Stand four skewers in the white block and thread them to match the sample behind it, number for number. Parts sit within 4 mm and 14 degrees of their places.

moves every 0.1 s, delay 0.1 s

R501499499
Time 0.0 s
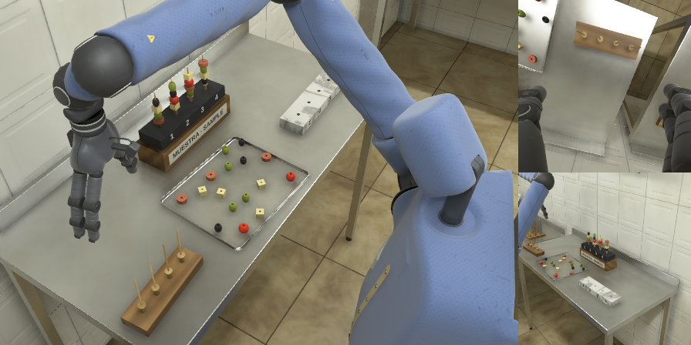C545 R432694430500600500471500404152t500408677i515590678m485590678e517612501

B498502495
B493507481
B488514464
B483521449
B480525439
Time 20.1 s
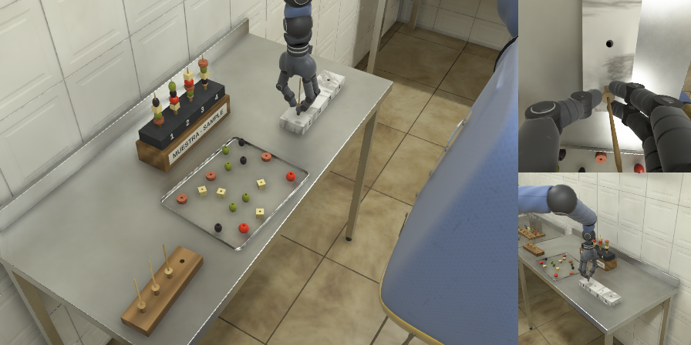C545 R532746574505600500586496449006t500486676i515514678m485515678e622608582

hold
hold
R500502499
R500505499
R500506499
R501506498e503511501
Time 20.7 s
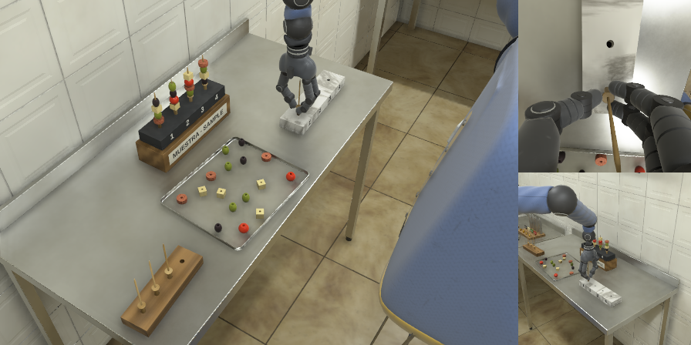C545 R532748574505600500586496449006t500486676i515514678m485515678e622609582

R501504498e505515501
R501502498t500502499i500498499e505513501
R500500498t500501500i500499500m500499500e500508500
Rt500499500i500501500m500501500
R500499499t500498500i500503500m500502500
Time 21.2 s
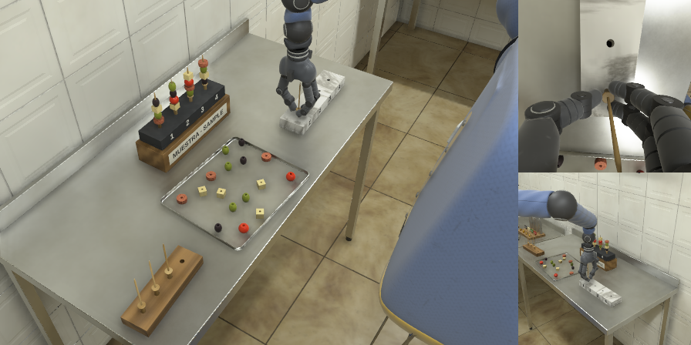C545 R532750574505600501586496449007t500485676i515515678m485515678e623613582

Rt500496500i500504500m500504500
Rt500495500i500505500m500505500
Rt500492500i500506500m500507500
Ri500505500
hold
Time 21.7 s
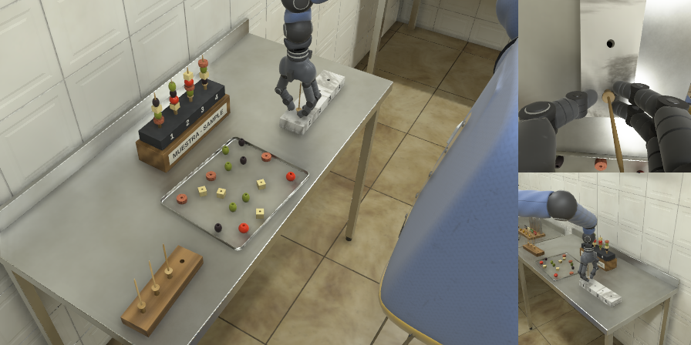C545 R532750574505600501586496449021t500478676i515521678m485521678e623613582

hold
R500496498
R500486498
R500473498
R500458499
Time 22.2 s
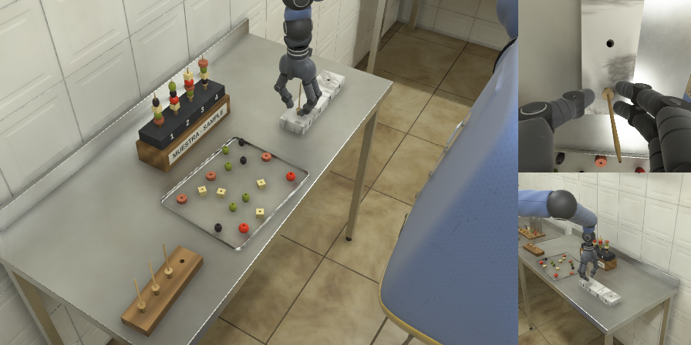C545 R532747574504600501586496449025t500475676i515523678m485523678e624613582

R500449498e510479499
R497445494e508477499
R494450488e500479498
R486465474e486484498
R478481459e470480497
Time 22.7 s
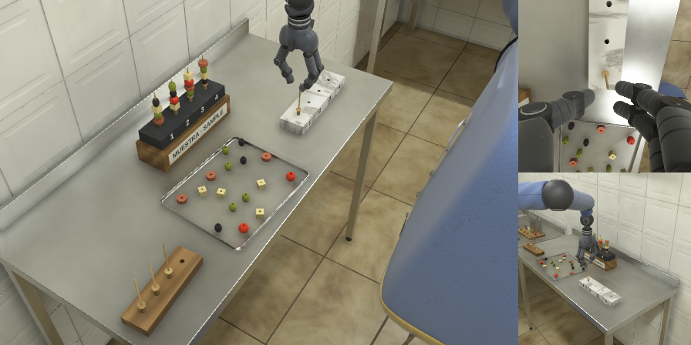C545 R530723571504600501586497449025t500475676i515523678m485523678e628602581

R473491450500499499500e460481496
R472495449500499500500e461490496
R473498449e463498496
R475498450e462500495
R475499450e461501494
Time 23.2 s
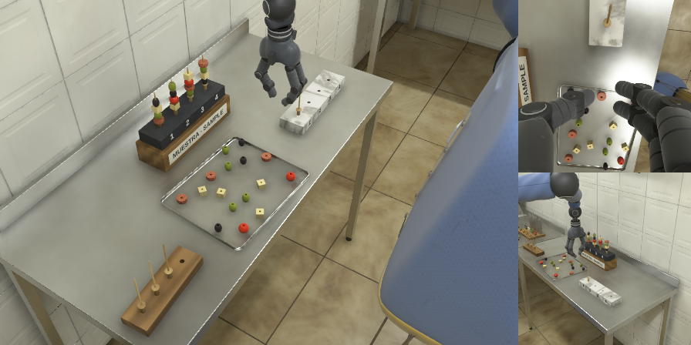C545 R516719546504600501586497450025t500475676i515523678m485523678e610595579

R474499450499499501500e460501492
R473498450e460501491
R473498450e458501489
R474499450e455502486
R473499449e457503486
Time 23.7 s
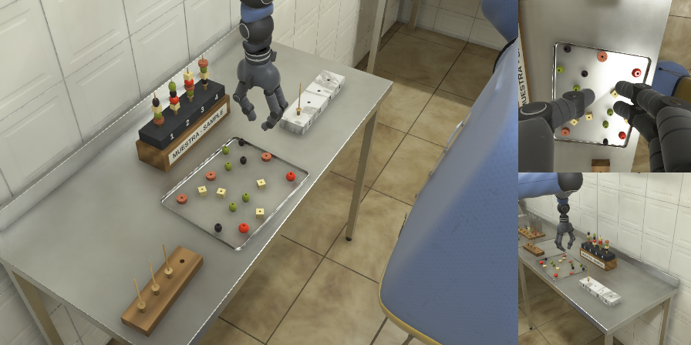C545 R503719521503600501587498451025t500475676i515523678m485523678e587594574

R474498450500499501500e458502484
R474499450e457503482
R474498450e457504480
R474499450499499501500e457502477
R473499450e456486471
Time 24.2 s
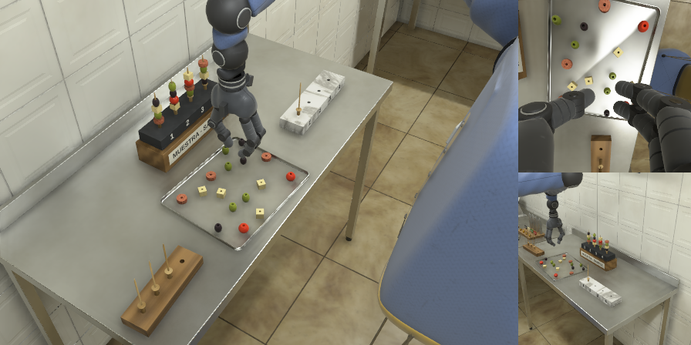C545 R489719495503600501587498451025t500475676i515523678m485523678e562594563

R473498450e455484467
R474498450e458494468
R474498450e462504471
R474498450500499501500e463505470
R474499451e464506469
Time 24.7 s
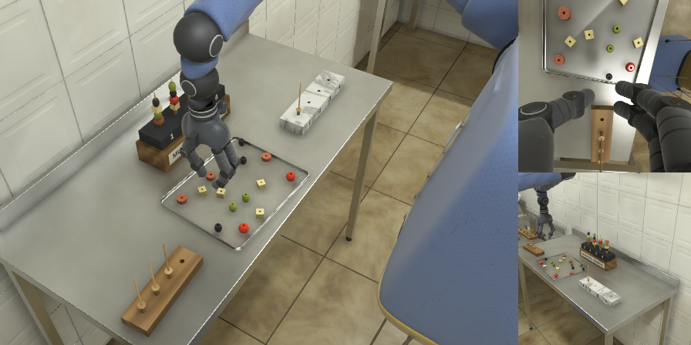C545 R475719469502600501588498452025t500475676i515523678m485523678e538590546

R473499450500499501500e464506466
R474499450e466506465
R474499449e467507463
R474499451500500502500e470506463
R477499456500499502500e474504465
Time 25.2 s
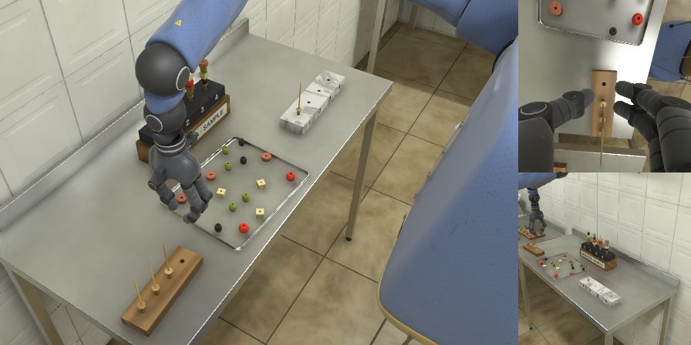C545 R461719443502600501588499453025t500475676i515523678m485523678e519592526

R481499462
R486499472
R491499481
R495499490
hold
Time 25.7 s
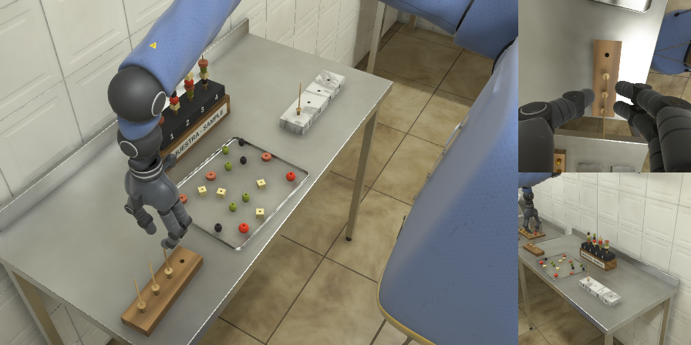C545 R453719428500600501589500454025t500475676i515523678m485523678e509593511

hold
hold
hold
R501511499
R501523499
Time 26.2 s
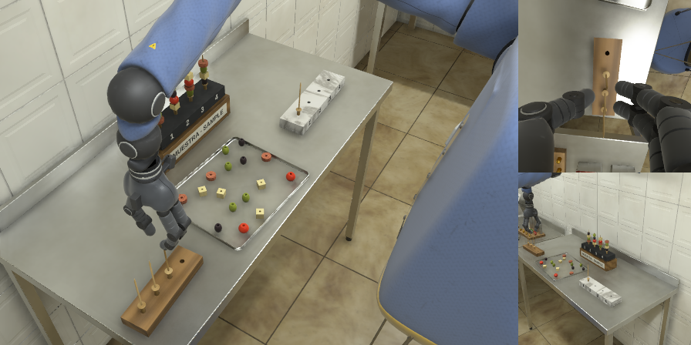C545 R453719428500600500589500454025t500475676i515523678m485523678e508594511

R501532499
R500534500
R501536499e496525499
R501535498e496522497
R501534499
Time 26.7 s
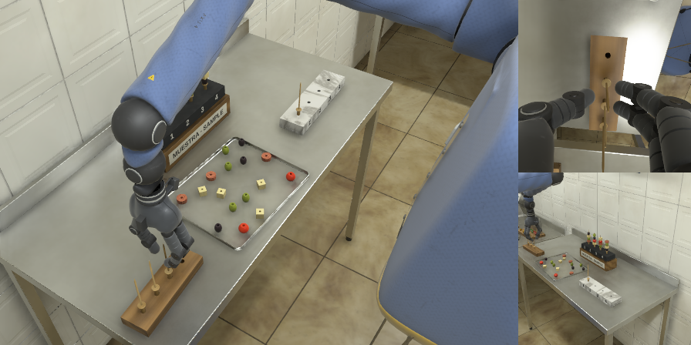C545 R453737428501600500589500454025t500475676i515523678m485523678e506605510

R500532498
R500524499
R501515499
R501507499
R500503499
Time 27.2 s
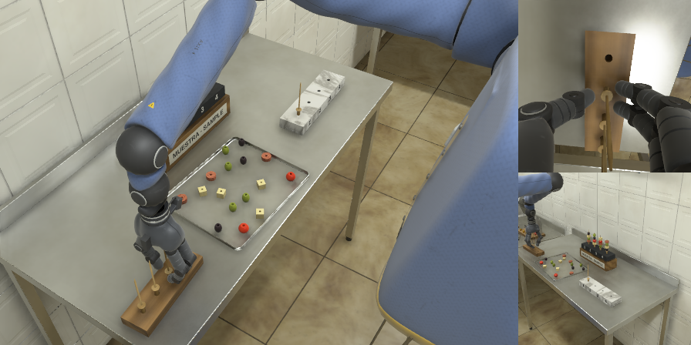C545 R453750428501600500589500454025t500475676i515523678m485523678e505614508

hold
hold
R501499499t500504500i500496500m500496500
Ri500495500m500495500
Rt500504500
Rt500504500i500495500m500495500
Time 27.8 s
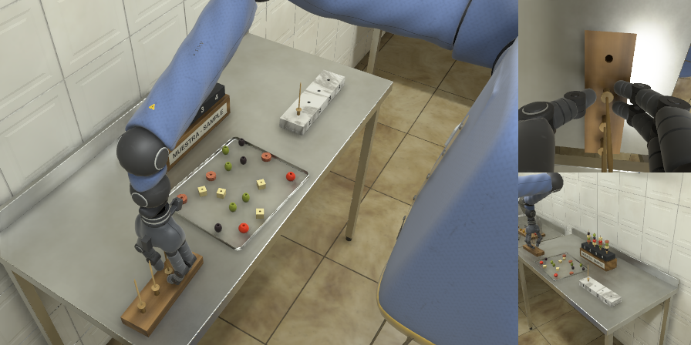C545 R453751428500600500589500454020t500478676i515521678m485521678e505615508

Rt500504500i500495500m500495500
Rt500504500i500495500m500495500
Rt500504500i500495500m500495500
Rt500504500i500495500m500495500
Rt500499500i500499500m500499500
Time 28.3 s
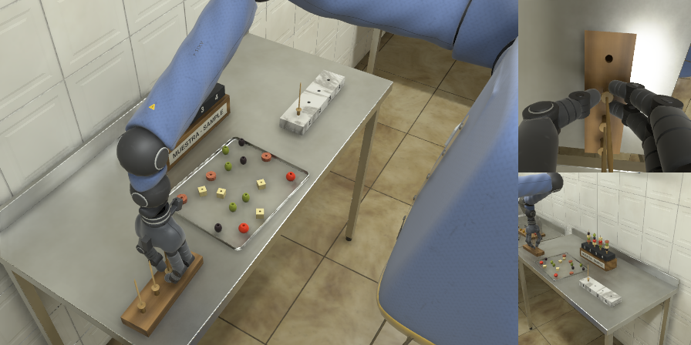C545 R453751428500600500589500454008t500483676i515514678m485514678e505615508

Rt500503499i500498499m500498499
Rt500504498
Rt500505498i500497499m500497499
hold
R500498499
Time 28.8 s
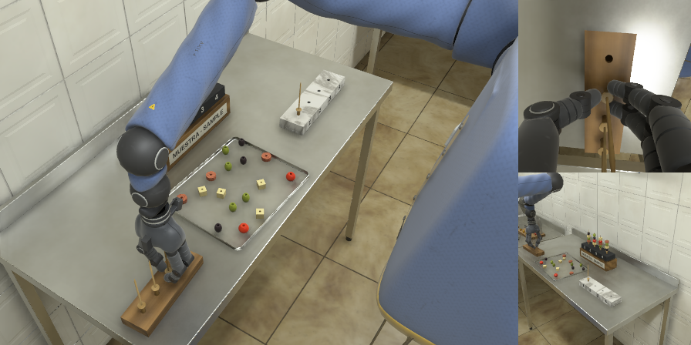C545 R453751428500600500589500454006t500484676i515513678m485513678e505615508

R500490499
R501481500
R506473508
R512470518
R519472531e521477531
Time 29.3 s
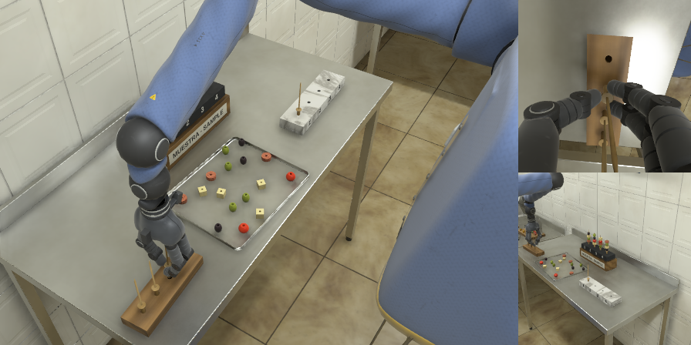C545 R454745429500600500589500454006t500484676i515512678m485513678e506611511

R524476541e528478539
R527480546e533481543
R527482547500501499500
R527482547
R527483546
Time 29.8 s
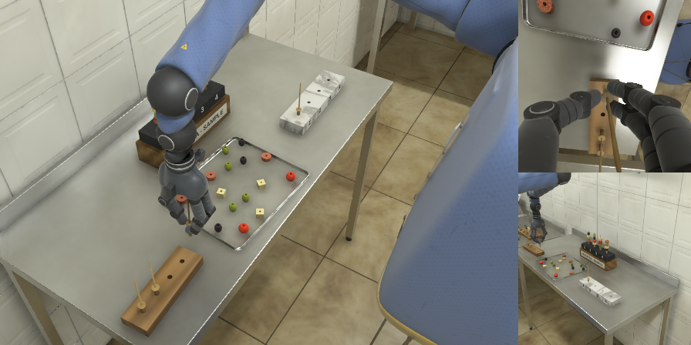C545 R466733451499600500589501453006t500484676i515512678m485513678e521600531

R527483546500500499500e541486538
R527482546e543484536
R527482546e543484532
R527483547
R527483547500501499500
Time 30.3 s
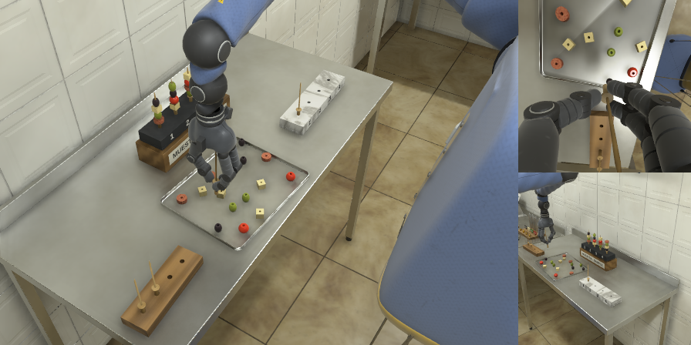C545 R480724476499600500588500453006t500484676i515512678m485513678e543591550

R527483546
R526483546e549488525
R526482546
R526482546
R527483546501501499500
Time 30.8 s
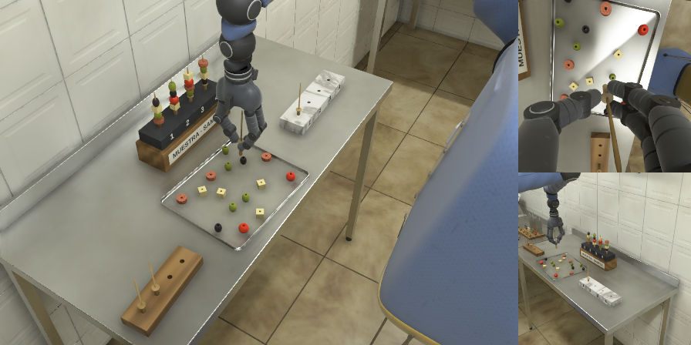C545 R494715502500600499588500452006t500484676i515512678m485513678e569585565

R528484546e549493516
R528484547e550493514
R527484547e551496513
R527486547e550499511
R527488547e548499509
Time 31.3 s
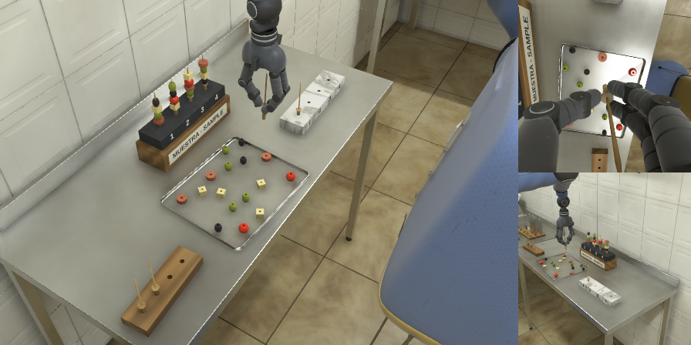C545 R508707528500600500588500452006t500484676i515512678m485513678e597582574

R527489548500501500500e547502507
R527491548e545504506
R529493548501501499500
R529497548
R528502548t500503499m500496498
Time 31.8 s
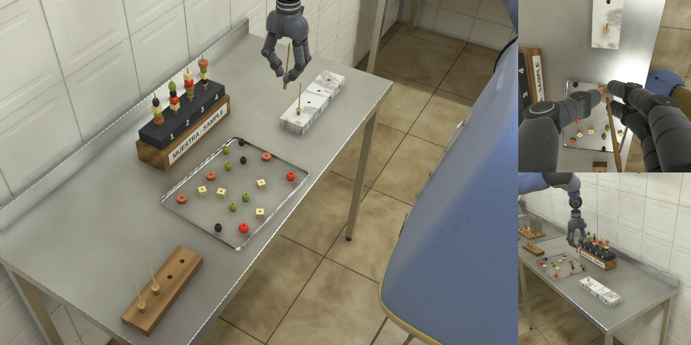C545 R522703554500600499587500451006t500484676i515512678m485513678e622582578

R527510547e530511502
R525519544
R522529538
R520539532501501500500
R515546524e505523504
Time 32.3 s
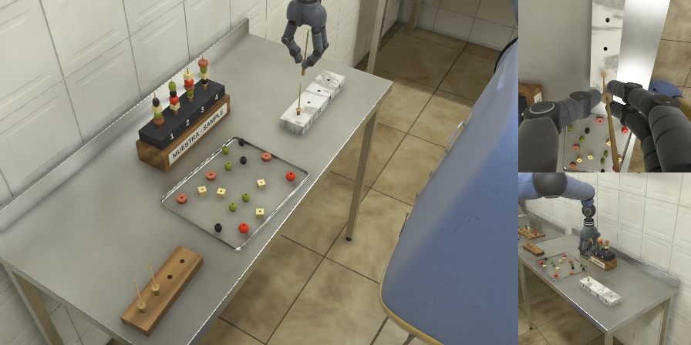C545 R535711578501600499587499451006t500484676i515512678m485512678e637589579

R510550516e497523504
R505546509e495528504
R503539503e499531504
R502527500e501526503
R501516498e498517501
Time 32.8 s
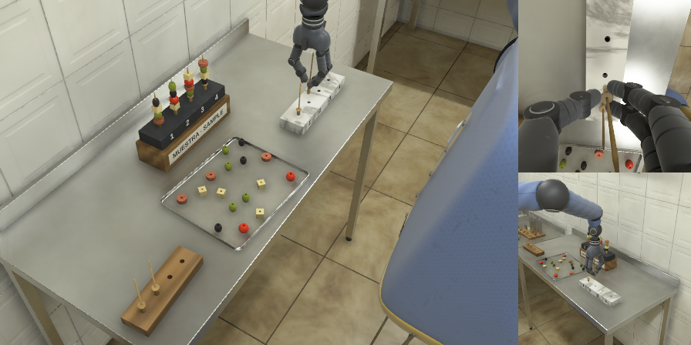C545 R540735587501600499586498450006t500484676i515512678m485512678e637602581

R500507498m500498500e500511501
R499500498t500502500i500498499e499504500
Re498499500
hold
R500497499500501500500t500503499m500498499
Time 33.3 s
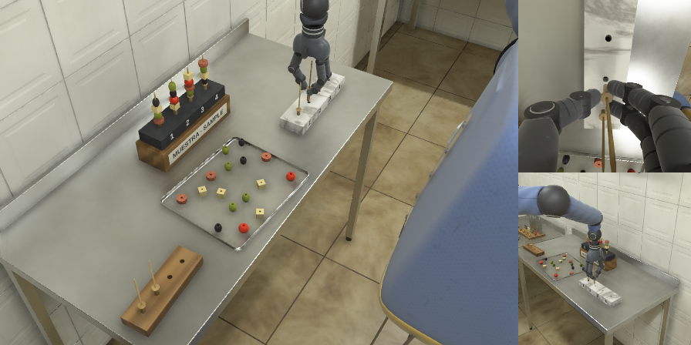C545 R540740587501600500586499450006t500484677i515512678m485513678e637606581

hold
hold
hold
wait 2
R500497498
hold
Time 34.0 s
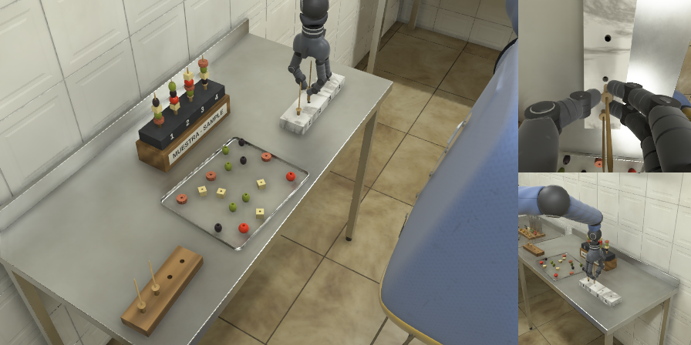C545 R540740587501600500586499449006t500484677i515512678m485513678e637606582

hold
hold
R502501503
R504504507
R504506506
R502506502
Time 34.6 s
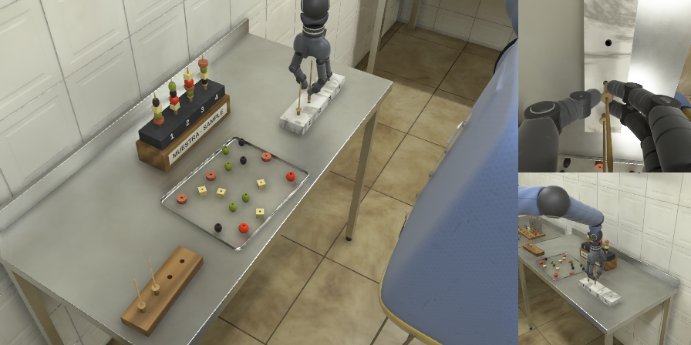C545 R541741589501600500586499449006t500484677i515512678m485513678e637606582

R500504499
R500503497
R500505497
R500507498
R500505499
